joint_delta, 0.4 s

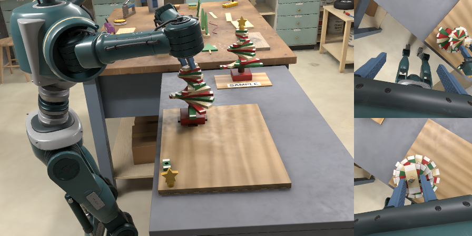R joints 102 47 -96 126 -102 75 62, 434 -126 243, 39 13 -91, 33 -94 0, 31. L joints 113 30 -75 95 -66 114 -107, 401 112 431, 0 0 -100, 0 -100 0, 110. Torso joints 460. Base. Camera -139 -1273 708, 36 81 -47, 90 -44 -7

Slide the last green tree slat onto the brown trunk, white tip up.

R513508511508519511497505 L500500500501500500501500
